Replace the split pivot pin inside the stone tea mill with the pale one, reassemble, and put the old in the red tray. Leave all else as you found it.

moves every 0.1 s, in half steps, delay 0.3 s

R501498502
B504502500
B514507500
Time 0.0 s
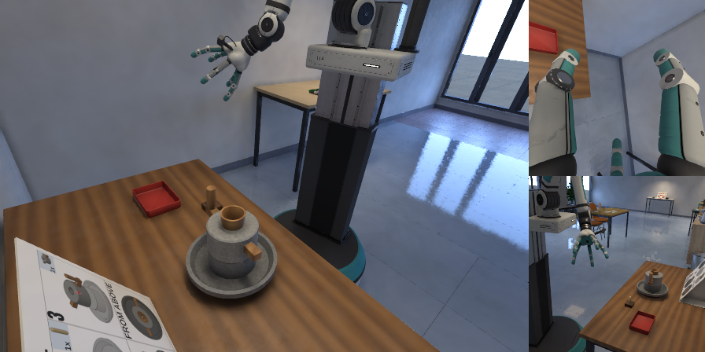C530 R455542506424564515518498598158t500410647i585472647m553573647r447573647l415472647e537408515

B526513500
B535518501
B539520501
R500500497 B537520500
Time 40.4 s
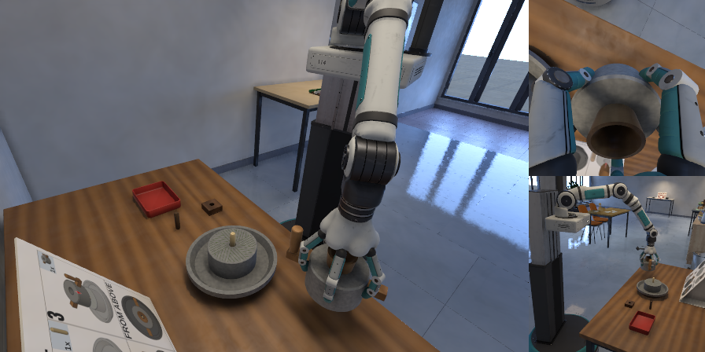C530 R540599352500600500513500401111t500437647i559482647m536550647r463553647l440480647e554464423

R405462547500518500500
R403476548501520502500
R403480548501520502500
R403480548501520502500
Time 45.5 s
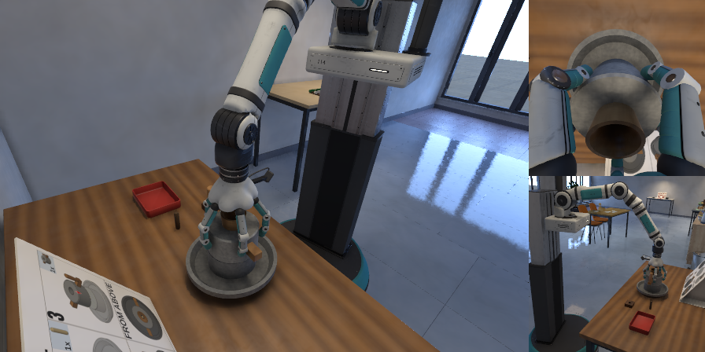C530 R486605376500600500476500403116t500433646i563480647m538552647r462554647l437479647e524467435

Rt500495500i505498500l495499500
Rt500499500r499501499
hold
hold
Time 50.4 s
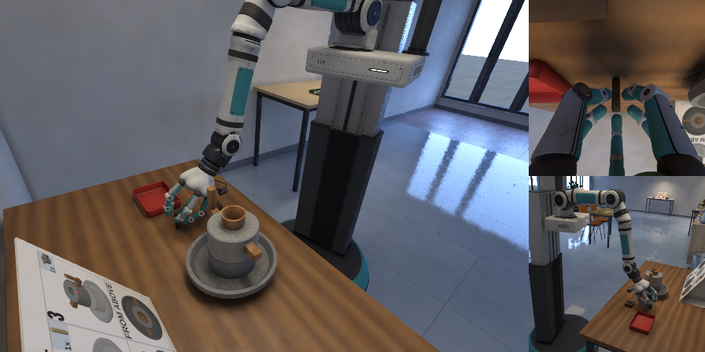C530 R442623410449576461487448416031t500476647i522493647m514519647r486519647l478493647e500479454

Rt500502500i497501499m498498499r502498499l503501499
Rt500504498i493502497m496494497r504494497l507502497
Rt500502501i498500501m499499501r501499501l502501501
Rt500504500i498501501m499498501r501498501l503501501
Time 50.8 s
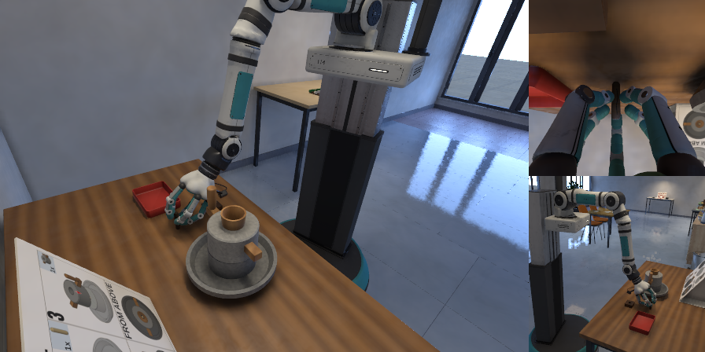C530 R442624410448576461487448416026t500479646i520494646m512517646r488517646l481494646e500480454

Rt500502501i499500502m499500502r501499502
Rt500505500i496501500m498497500r502497500l504501500
Rt500504500i495502500m497496500r503496500l505502500
Rt500505500i495502500r503496500
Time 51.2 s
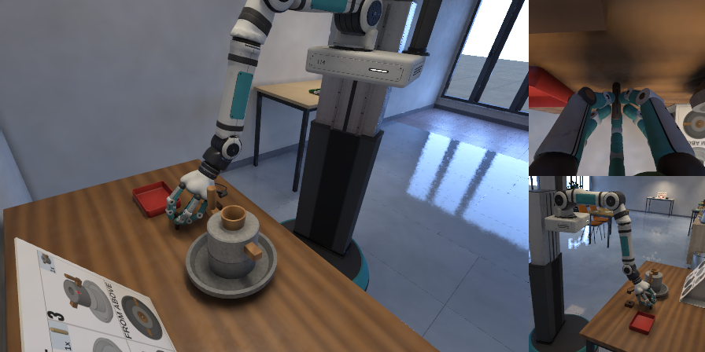C530 R442624410449576461487448416019t500483646i517495647m511514646r490514646l484495647e500480454

Rt500505500i495502500m497496500r503496500l505502500
Rt500501500i498501499m499499499r501499499l502501499
Rt500504497i492502495m495494495r505494495l508502495
Rt500508494i486504491m492489491r508489491l514504491
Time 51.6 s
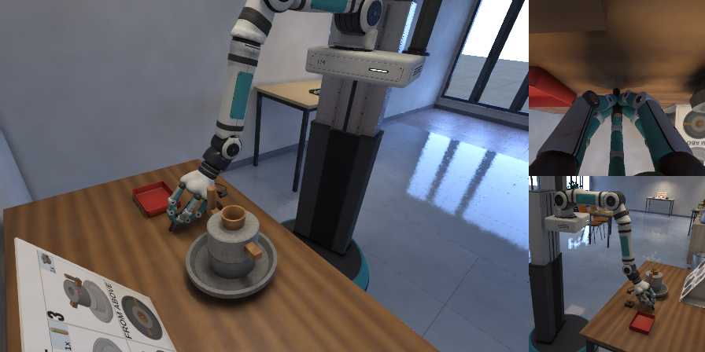C530 R442624410448576461487448416012t500487647i513496648m509512647r492511647l487496648e500480454

Rt500510493i484505489m491487490r509487490l516505489
Ri485505490m491488492r509488492l515505490
Rr508489492
Rt500509495
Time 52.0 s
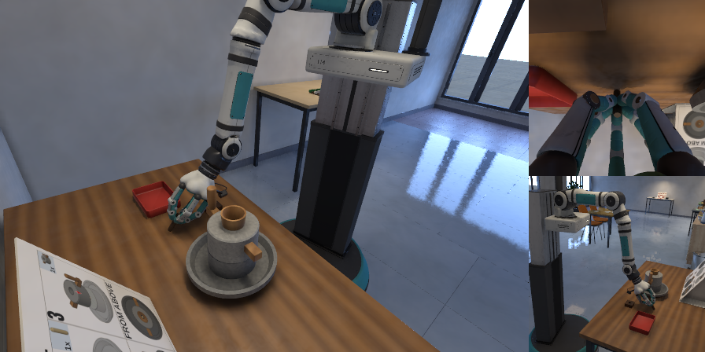C530 R442624410449576461487448416009t500488646i512496647m508510646r492510646l489496646e500480454

Rm492488492
R501494502
R500476503
R497454505
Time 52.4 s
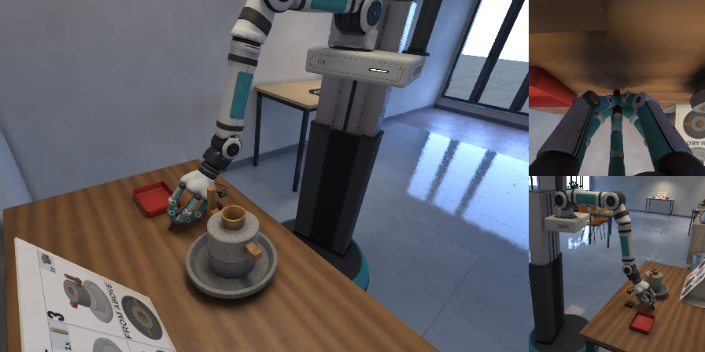C530 R442624410449576461487448416009t500488646i512496646m508510646r492510646l489496646e500480454

R484434518500504500500
R472428535500508497500
R454446554502514496500
R439470568503516495500
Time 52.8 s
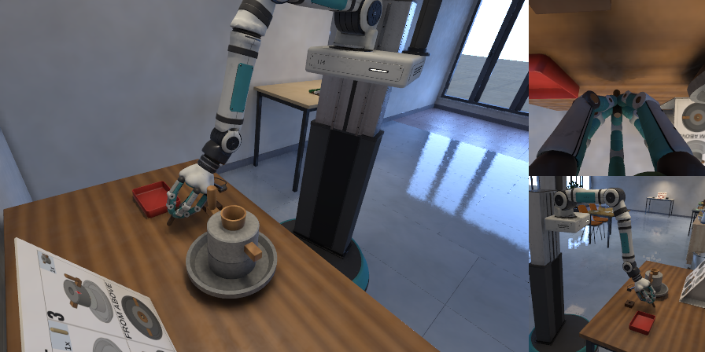C530 R441616412448576461486448416009t500488646i512496646m508510646r492510646l489496646e500471456

R431488574505518493500
R431496577503518495500
R434502575503516495500
R440508570503516495500
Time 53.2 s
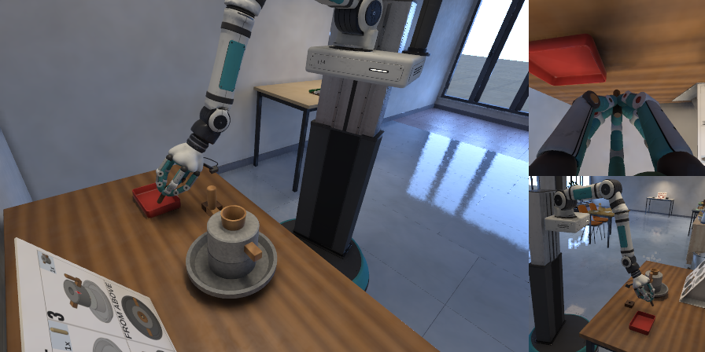C530 R429608425447579469474450417009t500488646i512496646m508510646r492510646l489496646e496464464

R457516552502512496500
R473522531502508499500
R488516514
R497504505
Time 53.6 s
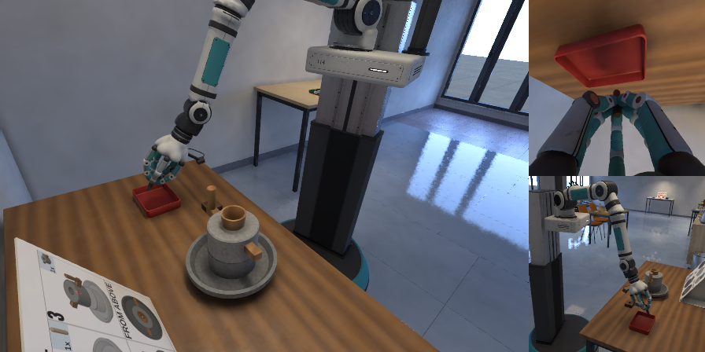C530 R416610439447582476464453420009t500488646i512496646m508510646r492510646l489496646e491468473

hold
R501498502
hold
Ri485505490r508490493l514506491
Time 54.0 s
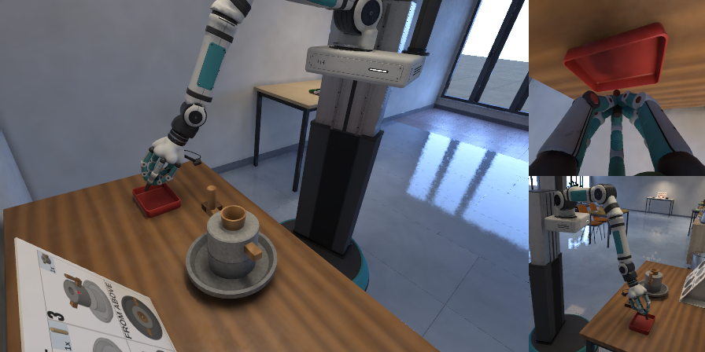C530 R414613441447582478462454420009t500488646i512496646m508510646r492510646l489496646e490471474

R503500500
R503516500
R501532502
R501538502
R501536502
R503526500
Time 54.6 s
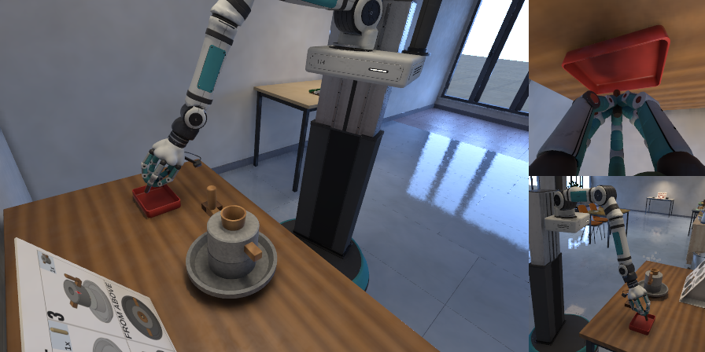C530 R414617441447582478462454420009t500488646i512496646m508510646r493510646l489496646e489474473

R503514500
R501508502
R501504502
hold
